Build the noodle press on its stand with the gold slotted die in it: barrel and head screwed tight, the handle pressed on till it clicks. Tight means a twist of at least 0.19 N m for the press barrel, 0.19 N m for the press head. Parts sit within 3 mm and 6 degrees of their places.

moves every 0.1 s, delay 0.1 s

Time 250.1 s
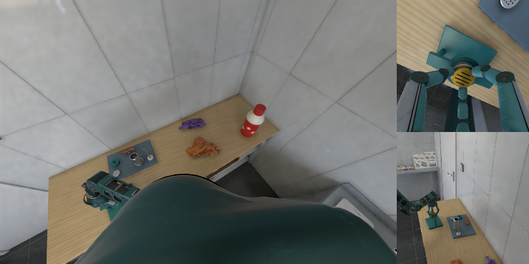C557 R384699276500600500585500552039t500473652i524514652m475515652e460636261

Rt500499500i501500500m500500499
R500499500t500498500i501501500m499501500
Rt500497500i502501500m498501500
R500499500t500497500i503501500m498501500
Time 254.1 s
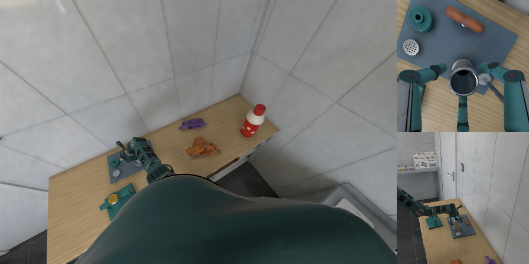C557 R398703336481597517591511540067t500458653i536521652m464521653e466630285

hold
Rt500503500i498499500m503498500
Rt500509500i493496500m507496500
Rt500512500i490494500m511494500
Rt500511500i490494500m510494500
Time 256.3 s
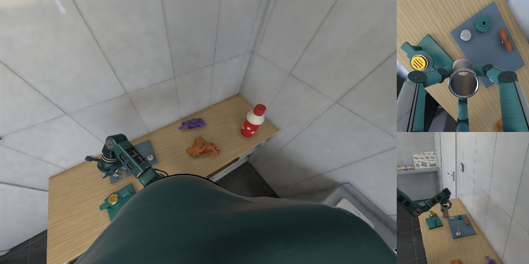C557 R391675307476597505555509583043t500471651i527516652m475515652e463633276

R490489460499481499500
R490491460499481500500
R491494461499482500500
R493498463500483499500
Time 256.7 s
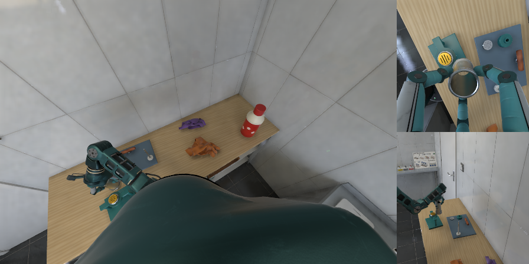C557 R387670289477597498529509595043t500471651i527516652m475515652e459632272

R495502471500487499500
R496505482500491500500
R498503492499495500500
R500500498
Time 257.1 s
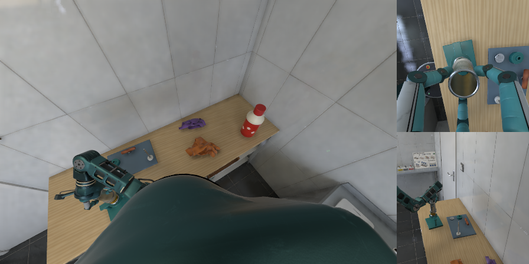C557 R384671276479598493509509599043t500471651i527516652m475515652e455632269

hold
hold
R501506500
R502513500500500501500
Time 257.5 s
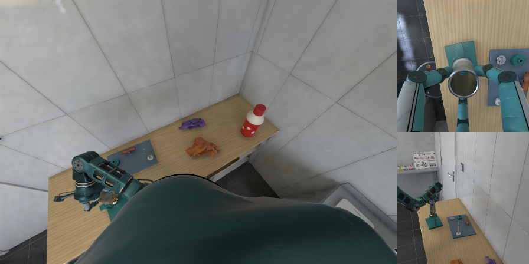C557 R384671275479598492508510599043t500471651i527516652m475515652e455631268

R502515500
R502514501
R501512501
R501510500
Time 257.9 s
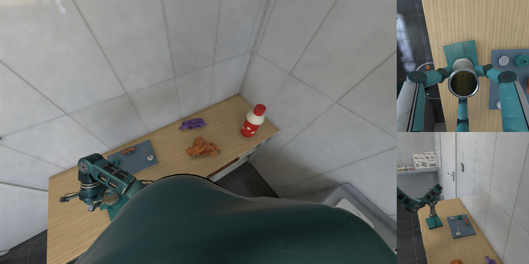C557 R385677276478597492508510599043t500471651i527516652m475515652e457633268

R500505500
R501501500
R501501500
hold
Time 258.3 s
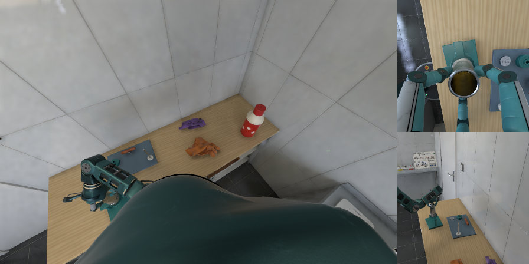C557 R384680276478597492508510599043t500471651i527516652m475514651e457633268

R501501500500501500500
R501501500500506500500
R501501499500514500500
R501501499500530500500
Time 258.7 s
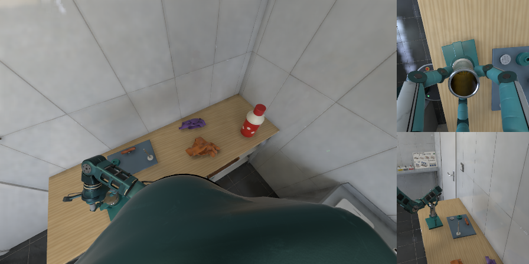C557 R385680276478597494514510599043t500471651i527516652m475514651e458633267

R501501498500545500500i472483485m527486486
R501501498500551500500
R501502499500553500500
R501502499500553500500
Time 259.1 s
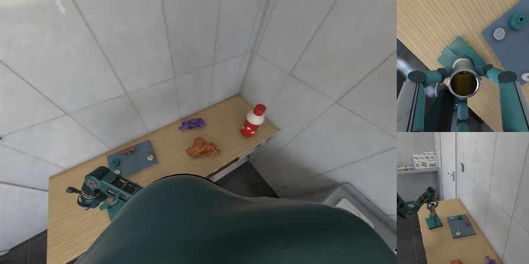C557 R384680276479597508572509569043t500471651i527516652m475514651e467639260

R501501499501551501500
R501501500501540501500i472482485m527486486
R501501500500526501500i472482485m527486486
R502501500500513500500i472482485m527486486
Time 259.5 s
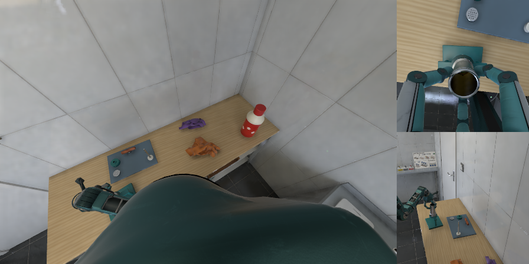C557 R384680275488597520599510511043t500471651i527516652m475514651e472642253

Ri472482485m527486486
R502501501501501500500i472482485m527486486
Ri472482485m527486486
Ri472482485m527486486
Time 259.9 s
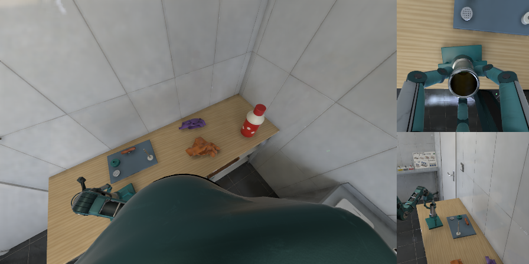C557 R384680275489597521599510504043t500471651i527516652m475514651e471642252

R501499500500500500500i472482485m527486486
Ri472482485m527486486
Ri472482484m527486486
Ri472482484m527486486
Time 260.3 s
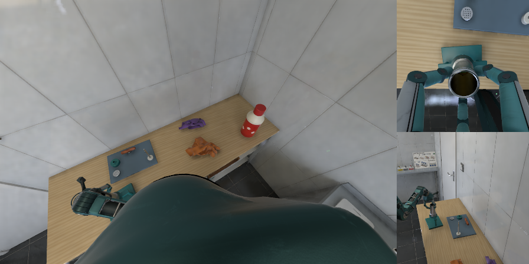C557 R384680275489597520599510504043t500471651i527516652m475514651e471641252

R501499500500500500500i472482485m527486486
Ri472482484m527486486
Ri472482484m527486486
Ri472482484m527486486
Rt500521491i473482485m526487487
R501500500500502500500t500510497i486491495m513493495
R502501500501505500500t500499500i500500501m500500501
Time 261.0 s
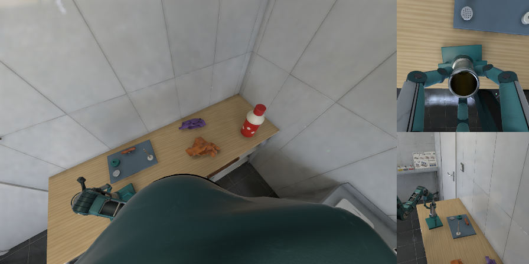C557 R384680275489597520599510504043t500471651i527516652m475514651e471641252

R502502500501506500500i501500500m499500500
R502502501500504500500t500499500i501501500m499501500
R501501501499496499500t500499499i501501499m498501499
R501501501498486498500t500498500i502501500m497502500
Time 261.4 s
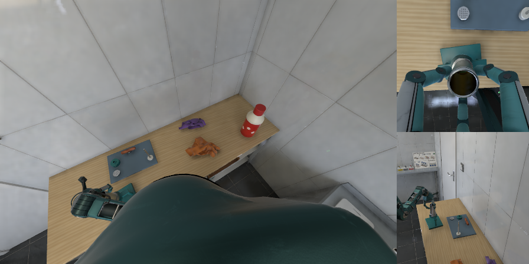C557 R384680275490597521599510498047t500468652i529517652m474515652e470641252

R501500502497472497500t500498500i502501500
R501499503495459496500t500498500m498501500
R500499502495453495500
R498498502496451494500
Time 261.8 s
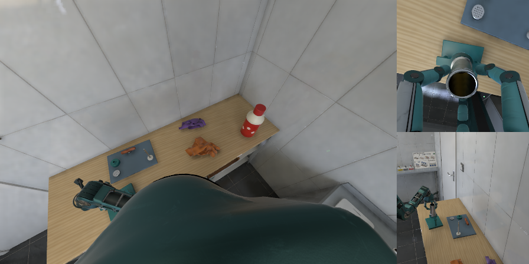C557 R385681276489599512593506537053t500465652i531518652m471517652e469641256

R497498502497451493500t500501500
R498498501498450493500t500499500i501501500m498501500
R499499500499454493500
R499499500500460494500
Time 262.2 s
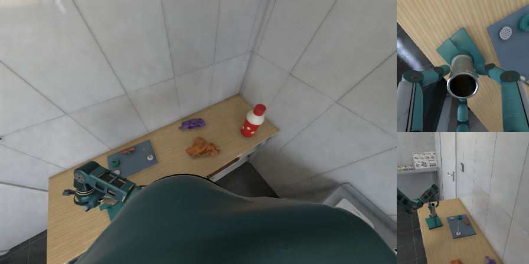C557 R384680276493600501543502590054t500465652i531518652m470517652e456633265

R499498500501472496500m499501501
R500498500500488498500t500499501
R500499500500498499500
hold
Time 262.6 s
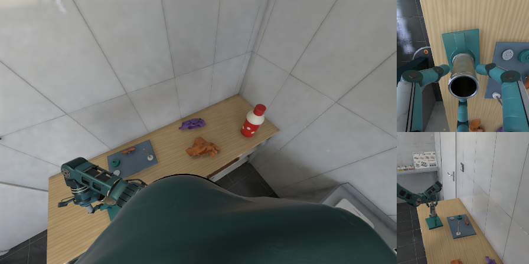C557 R384680276499600500503500600057t500463652i532518652m468518652e446626268

Rt500501500m501500500
R500500500500498500500t500506500i496498500m505497500
R500501500500495500500
R500500500500495500500t500506500i496498500m505497500
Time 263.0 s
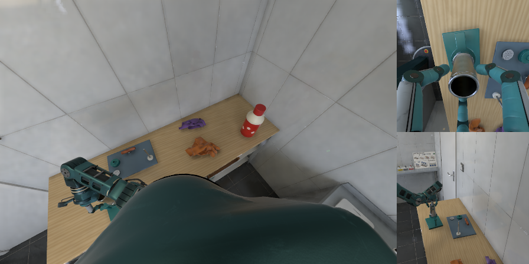C557 R384680276500600500501500600055t500464653i531518652m469518653e446625268

R500500500500497500500t500505500i499500500m504498500
R500500500t500507498i491495498m509495497
R500500500500502500500t500515494i480489492m519489491
R500500500500508500500t500523489i471483485m528484484
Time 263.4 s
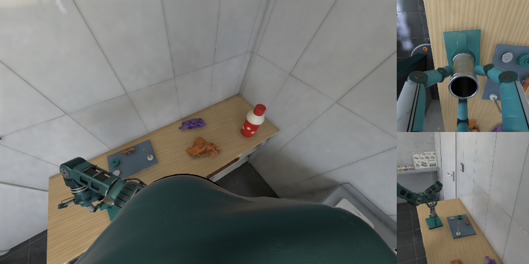C557 R384680276500600500496500600045t500470653i528516652m474515653e445624268

R500499500500514500500t500521490i473484485m526485485
R500499501500527500500
R500499501501543500500t500521490i472484485m526485485
R501499501501551500500
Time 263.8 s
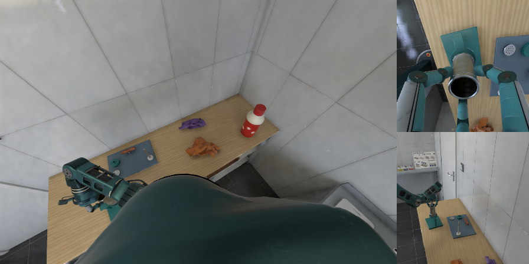C557 R384680276500600500520500598042t500471652i527515652m475514651e449628267

R501499501500553501500
R501499501500554501500
R502499501500554500500
R502499501501548500500
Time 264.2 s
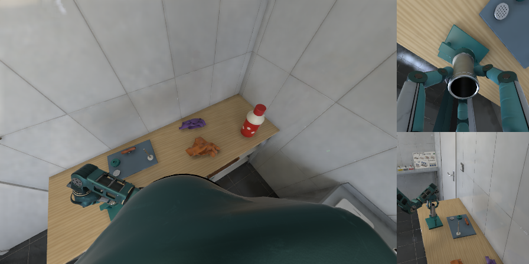C557 R384680276500600500584500554042t500471652i527515652m475514651e459635262

R502499501501538500500
R502499501501524501500
R502499501501511501500
hold
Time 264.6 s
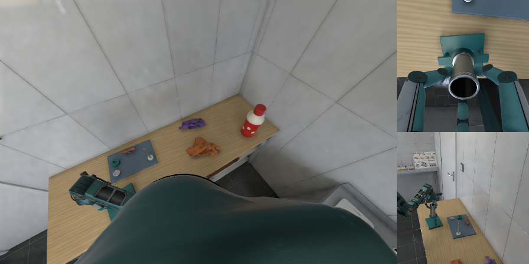C557 R384680276500600500600500500042t500471652i527515652m475514651e464638257

hold
R501499500500500500500
hold
hold
hold
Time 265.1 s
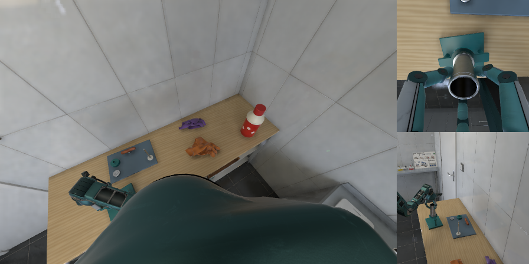C557 R384680275499600500600501498042t500471652i527516651m476514651e464638257

R501500500
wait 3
R502499501500503500500t500519492i475485487m524487488
R502499501500505499500t500509497i488493496m511494496
R502499501500505499500t500499500i500500501m500500501
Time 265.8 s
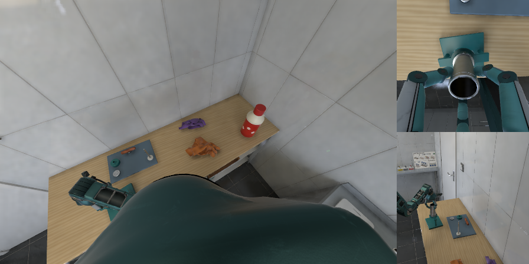C557 R384680275500600500600500496042t500471652i527515651m475514651e464638257

R502499501500502500500i501500500m499500500
R502499501500492500500t500499500i501501500m499501500
R502500501500480500500t500499499i502501499m499501499
R501500500500465500500t500498499i503502499m497502499
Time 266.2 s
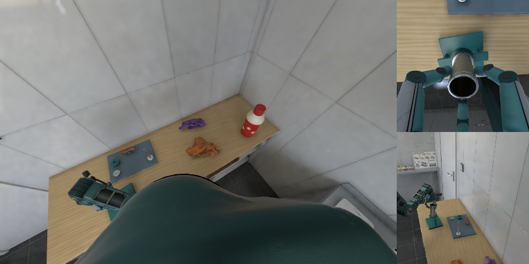C557 R384680276500600500600500497047t500468652i528516652m473515652e463638257

R501500500500453500500t500496500i503502500m495503500
R500500500500447500500t500496501
R499500500500446500500
R499499501499446500500
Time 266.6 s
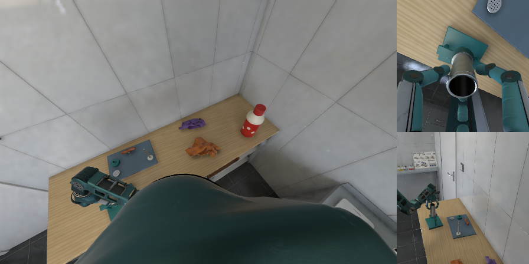C557 R384680276500600501581499559055t500464652i531518652m469518652e459635262

R499499501499448500500
R499499500499456500500
R500500500500467500500
R500500500500482500500
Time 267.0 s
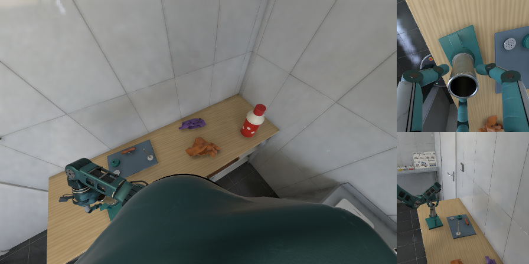C557 R384680276499600500519500598057t500462653i532518652m468518652e449628267

hold
hold
hold
hold
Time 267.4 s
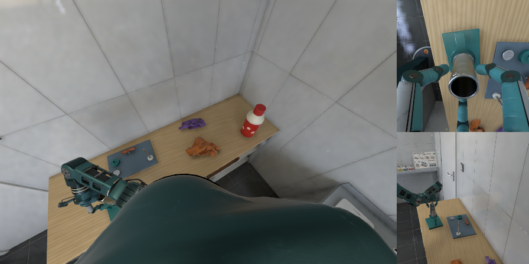C557 R384680276499600500503500600057t500462653i532518652m468518652e446625268

R500500500500497500500t500505500i497498501m503498501
R500500500500495500500
R500499500500495500500t500506500i496498500m504498500
Rt500505500i495497500m505497500
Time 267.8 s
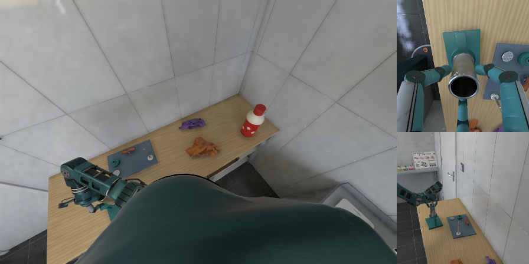C557 R384680276499600500498500600050t500467653i529517653m471517653e445625268

R500500500500501500500t500502499i496498499m504498499
R500500500500504500500t500509496i487492495m512493495
R501500500500510500500t500518493i477486489m522487489
R501500500500518500500t500523490i471483484m528484485
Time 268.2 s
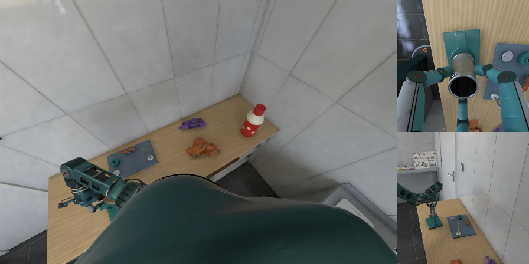C557 R384680276499600500501500600044t500470652i527516652m474515652e445625268

R501500500500533500500
R501500500500547500500
R501500501500553500500t500521491m526485486
R501500501500554500500
